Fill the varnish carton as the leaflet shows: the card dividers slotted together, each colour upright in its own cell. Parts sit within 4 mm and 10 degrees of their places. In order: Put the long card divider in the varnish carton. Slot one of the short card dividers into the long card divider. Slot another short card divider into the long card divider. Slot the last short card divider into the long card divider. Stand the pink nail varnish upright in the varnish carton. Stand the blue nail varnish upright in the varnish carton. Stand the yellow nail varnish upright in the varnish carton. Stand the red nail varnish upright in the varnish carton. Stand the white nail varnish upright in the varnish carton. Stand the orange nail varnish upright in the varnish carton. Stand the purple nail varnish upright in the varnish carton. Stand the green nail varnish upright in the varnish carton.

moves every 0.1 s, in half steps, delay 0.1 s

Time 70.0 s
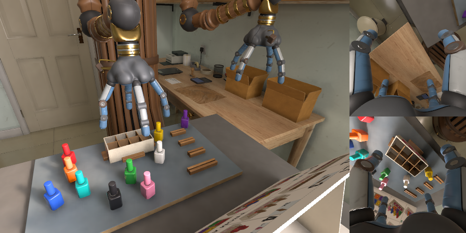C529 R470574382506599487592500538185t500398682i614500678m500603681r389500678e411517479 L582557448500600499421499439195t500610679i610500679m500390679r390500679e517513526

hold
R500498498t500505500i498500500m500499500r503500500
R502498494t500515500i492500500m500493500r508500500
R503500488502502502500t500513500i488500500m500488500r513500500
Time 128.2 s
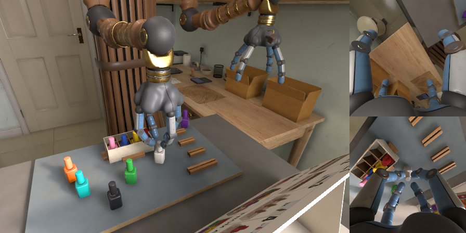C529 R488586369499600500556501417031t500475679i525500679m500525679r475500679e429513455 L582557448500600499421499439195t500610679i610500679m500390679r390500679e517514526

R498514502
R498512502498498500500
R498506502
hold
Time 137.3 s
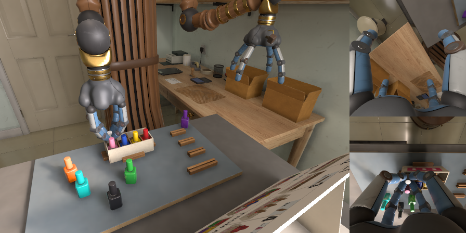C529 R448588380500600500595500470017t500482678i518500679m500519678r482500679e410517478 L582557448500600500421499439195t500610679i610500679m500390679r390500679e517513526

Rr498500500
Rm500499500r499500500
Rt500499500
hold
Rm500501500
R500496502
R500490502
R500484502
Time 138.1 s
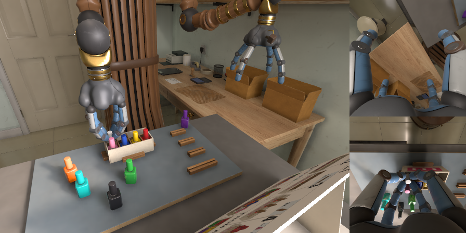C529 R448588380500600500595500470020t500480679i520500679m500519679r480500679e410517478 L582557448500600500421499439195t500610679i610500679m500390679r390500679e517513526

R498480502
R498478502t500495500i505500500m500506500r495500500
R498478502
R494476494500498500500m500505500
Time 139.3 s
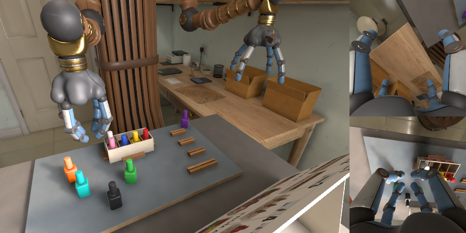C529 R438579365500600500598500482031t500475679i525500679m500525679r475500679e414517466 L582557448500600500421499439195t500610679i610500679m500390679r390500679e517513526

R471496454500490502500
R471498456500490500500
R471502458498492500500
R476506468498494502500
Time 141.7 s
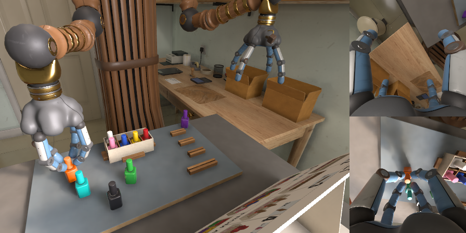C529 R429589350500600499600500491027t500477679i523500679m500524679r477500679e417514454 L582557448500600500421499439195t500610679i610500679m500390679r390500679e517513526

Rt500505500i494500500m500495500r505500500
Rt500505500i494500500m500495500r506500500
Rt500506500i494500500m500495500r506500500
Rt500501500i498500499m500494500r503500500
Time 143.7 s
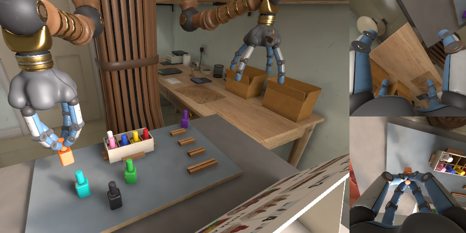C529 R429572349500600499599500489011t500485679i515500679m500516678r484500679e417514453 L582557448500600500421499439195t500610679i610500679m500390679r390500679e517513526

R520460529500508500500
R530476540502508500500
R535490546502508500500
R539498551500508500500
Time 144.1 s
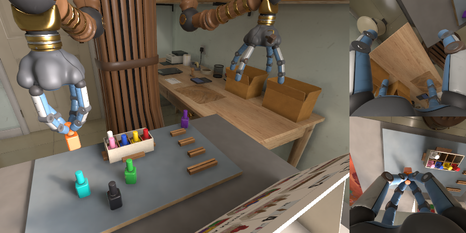C529 R434565356500600499599500483011t500485679i515500679m500516678r484500679e417515456 L582557448500600500421500439195t500610679i610500679m500390679r390500679e517513526

R539500551500508500500
R537500550502508500500
R535498550502508500500
R537498552500508500500
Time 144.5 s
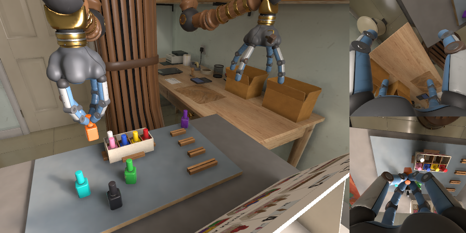C529 R442565367499600500597501477011t500485679i515500679m500516678r484500679e416516464 L582557448500600500421499439195t500610679i610500679m500390679r390500679e517513526

R537498552500508498500
R537500550500506498500
R537500548500506500500
R533510544
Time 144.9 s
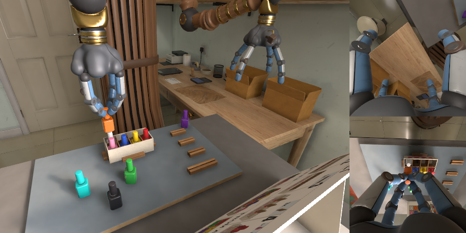C529 R450565377499600499596500472011t500485679i515500679m500516678r484500679e413517472 L582557448500600500421499439195t500610679i610500679m500390679r390500679e517513526

R528520538502502498500
R517530523
R505536510i484499491r516499491
R500530504
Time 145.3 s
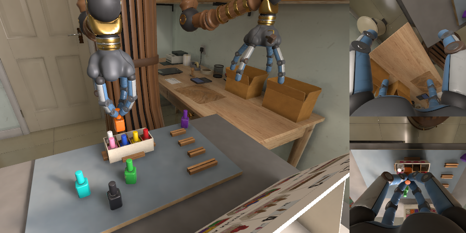C529 R456570384500600500595500470011t500485679i515500679m500516678r484500679e411517477 L582557448500600500421499439195t500610679i610500679m500390679r390500679e517513526

R498518502
hold
hold
R500498502
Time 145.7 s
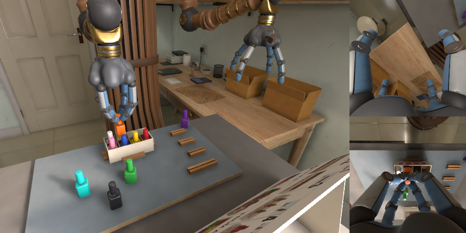C529 R455574384500600500595500470011t500485679i515500679m500515678r485500679e411517477 L582557448500600500421499439195t500610679i610500679m500390679r390500679e517513526

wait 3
R500500502
R502502504
R502504504
R500506502
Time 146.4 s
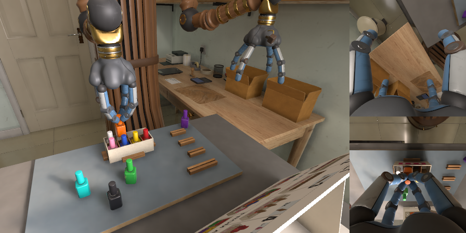C529 R456575384500600500595500470011t500485679i515500679m500515678r485500679e411517477 L582557448500600500421499439195t500610679i610500679m500390679r390500679e517513526

R498506502
R498504502
R500504502
R500506504
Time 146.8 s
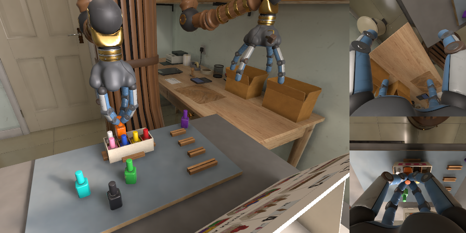C529 R456576384500600500595500470011t500485679i515500679m500515678r485500679e411517478 L582557448500600500421499439195t500610679i610500679m500390679r390500679e517513526

R500506504
R500506502
R500508502
R500508502
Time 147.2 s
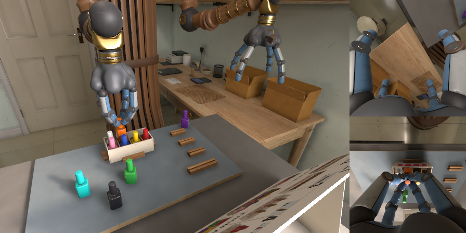C529 R456578384500600500595500470011t500485679i515500679m500515678r485500679e411517478 L582557448500600500421499439195t500610679i610500679m500390679r390500679e517513526

R500508502
R500510502
R498510502
R498508502
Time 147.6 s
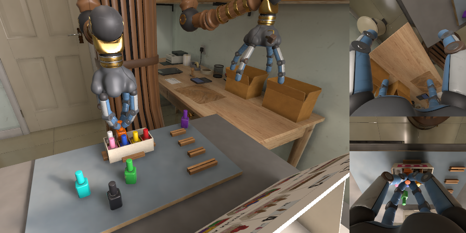C529 R456581384500600500595500470011t500485679i515500679m500515678r485500679e411517478 L582557448500600500421499439195t500610679i610500679m500390679r390500679e517513526

R498508502
R500510502
R500510502
R500508502
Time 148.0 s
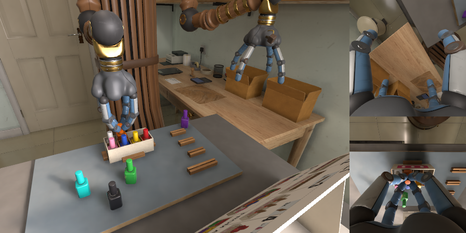C529 R456583384500600500595500470011t500485679i515500679m500515678r485500679e410517478 L582557448500600500421499439195t500610679i610500679m500390679r390500679e517513526

R498508502
R498510502
R500510502
R500510502t500511493r516498491
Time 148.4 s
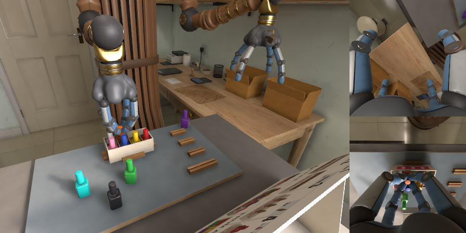C529 R456586384500600500595500470011t500485679i515500679m500515678r485500679e410517478 L582557448500600500421499439195t500610679i610500679m500390679r390500679e517513526

R500508502
R500506502
hold
R500500502
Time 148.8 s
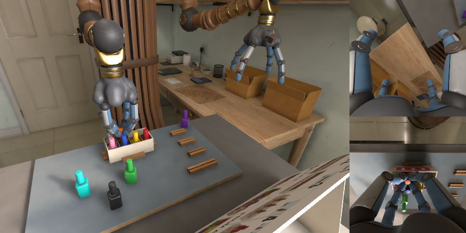C529 R456588384500600500595500470010t500485678i515500679m500515678r485500679e410517478 L582557448500600500421499439195t500610679i610500679m500390679r390500679e517513526

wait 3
Rt500506497i492500496m500493496r508499496
Rt500500501i499500500m500499500r501500500
Rt500499500i501500500m500501500r499500500
Rt500499500i501500500m500502500r498500500
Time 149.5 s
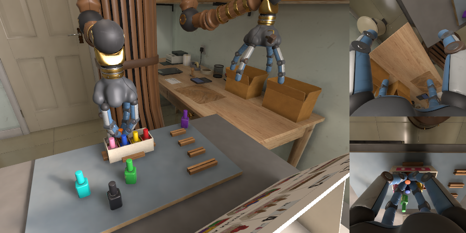C529 R456588384500600500595500470013t500484680i516500680m500516679r484500680e410517478 L582557448500600500421499439195t500610679i610500679m500390679r390500679e517513526

R498500502t500498499i502500499m500502499r498500499
Rt500498499i502500499m500502499r498500499
Rt500498499i503500499
Ri502500500m500501500
Ri502500500r499500500
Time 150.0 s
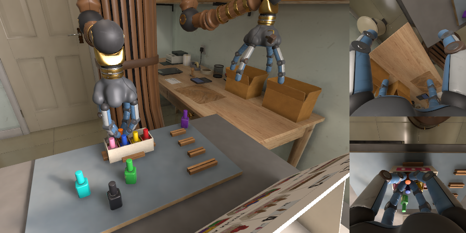C529 R456588384500600500595500470018t500481678i519500679m500519678r481500679e410517478 L582557448500600500421499439195t500610679i610500679m500390679r390500679e517513526

hold
Rt500499501m500501501
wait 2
R500494502
R500488502
R500482502
R502476502t500498500i503500500m500502500r497500500
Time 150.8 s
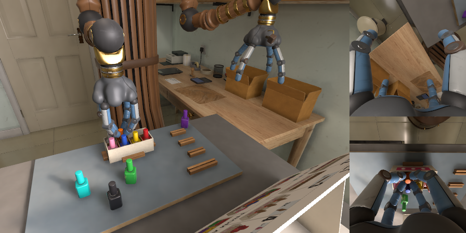C529 R456587384500600500595500470020t500480679i520500679m500520679r480500679e410517478 L582557448500600500421499439195t500610679i610500679m500390679r390500679e517513526

R502478504t500495500i505500500m500505500r494500500
R502482504
R503476508500502500500
R511470513500504500500
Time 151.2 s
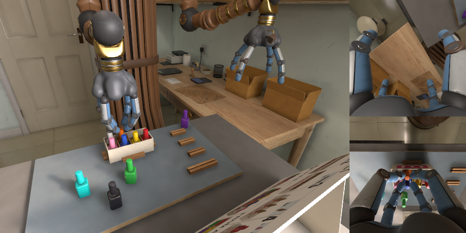C529 R456583384500600500595500470028t500476679i524500679m500523679r476500678e410517478 L582557448500600500421499439195t500610679i610500679m500390679r390500679e517513526

R529478522500508500500
R544490531500512502500
R548498535500516500500
R548500537500518500500
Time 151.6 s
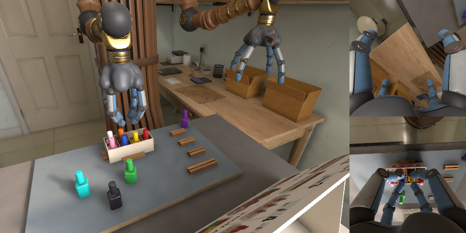C529 R462578388499600499593500464030t500475679i525500679m500525679r475500679e410517479 L582557448500600500421499439195t500610679i610500679m500390679r390500679e517513526

R548498537500518500500
R548498535500518498500
R548498533500520498500
R546500533500522500500
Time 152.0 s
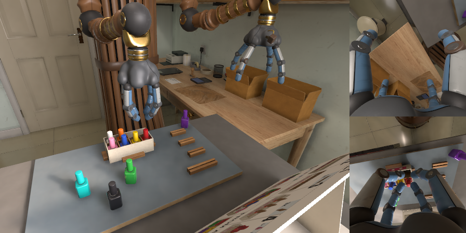C529 R473578396499600499587500451030t500475679i525500679m500525679r475500679e411517480 L582557448500600500421499439195t500610679i610500679m500390679r390500679e517513526

R548498535500522500500
R550498535500522498500
R550498533500522498500
R548500533502520498500
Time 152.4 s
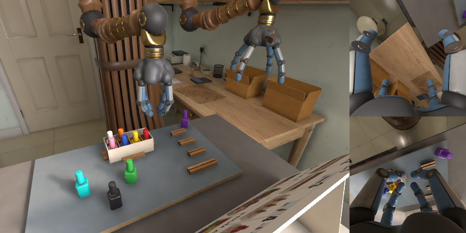C529 R484578403499600499578500437030t500475679i525500679m500525679r475500679e412517479 L582557448500600500421499439195t500610679i610500679m500390679r390500679e517513526

R546500535502520500500
R546500537500520500500
R548500535500518498500
R548500535500516498500
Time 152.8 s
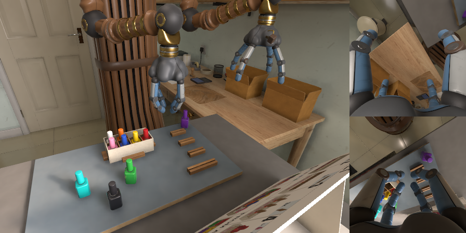C529 R495579411499600500566500425030t500475679i525500679m500525679r475500679e415517477 L582557448500600500421499439195t500610679i610500679m500390679r390500679e517513526

R548498535500514498500
R546498535500512498500
R538504530500508500500
R529512524
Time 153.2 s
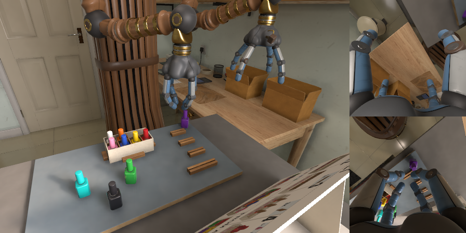C529 R506579418500600499557500418030t500475679i525500679m500525679r475500679e418517475 L582557448500600500421499439195t500610679i610500679m500390679r390500679e517513526

R517514515
R505512508
R500504502500500498500
hold
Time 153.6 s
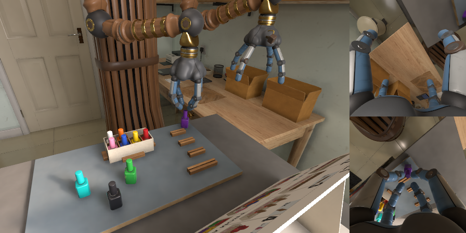C529 R510582422499600499556500417030t500475679i525500679m500525679r475500679e420517474 L582557448500600499421499439195t500610679i610500679m500390679r390500679e517513526

hold
hold
R498506502
R498512502
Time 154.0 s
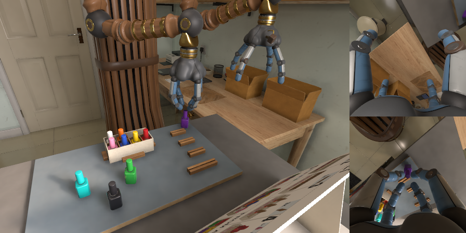C529 R510582421499600499556500417030t500475679i525500679m500525679r475500679e420517474 L582557448500600499421499439195t500610679i610500679m500390679r390500679e517513526

R498516502
R498518502
R498518502
R498518502500498500500
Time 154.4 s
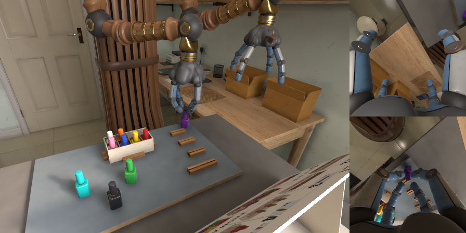C529 R510585422499600500556500417030t500475679i525500679m500525679r475500679e420517474 L582557448500600499421499439195t500610679i610500679m500390679r390500679e517513526

R496516502
R498512502
hold
hold
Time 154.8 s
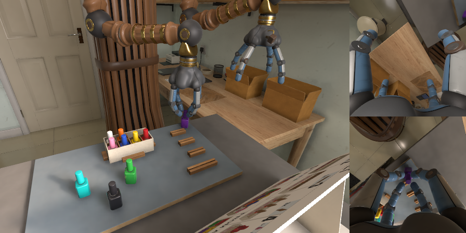C529 R510589422499600500557500418030t500475679i525500679m500525679r475500679e420517474 L582557448500600499421499439195t500610679i610500679m500390679r390500679e517513526

Rt500504500i497500500m500497500r502500500
Rt500506500i495500500m500495500r504500500
Rm500495500r504500500
Rt500506500i494500500m500494500r505500500
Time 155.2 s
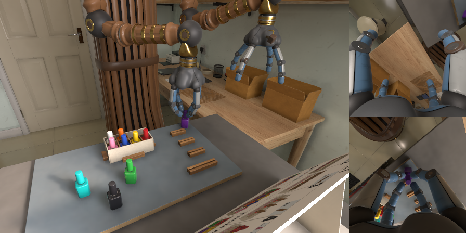C529 R510589422499600500557500418025t500478679i523500679m500523679r476500679e420517474 L582557448500600499421499439195t500610679i610500679m500390679r390500679e517513526

Rt500506500i494500500m500494500r505500500
Rt500506500i494500500m500494500r505500500
Rt500506499i494500499m500494499r505500500
Rt500501499i499500499m500499499r505500500
